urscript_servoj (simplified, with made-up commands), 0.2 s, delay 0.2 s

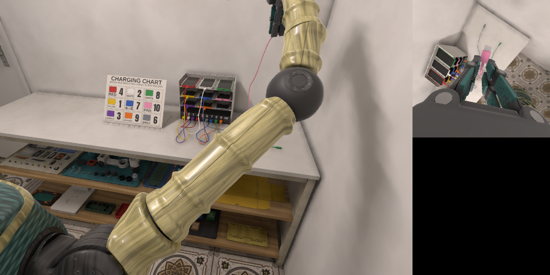R joints 147 54 66 52 94 110 -100, 701 -735 1301, 29 -14 -95, -96 -4 -29, 15. Torso joints 405. Base. Camera -166 -395 1392, 84 -9 -54, -9 -100 3
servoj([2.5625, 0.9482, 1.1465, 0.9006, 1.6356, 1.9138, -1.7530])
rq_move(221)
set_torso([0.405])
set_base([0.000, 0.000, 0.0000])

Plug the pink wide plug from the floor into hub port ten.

rq_move(243)
set_base([0.000, 0.000, 0.0002])
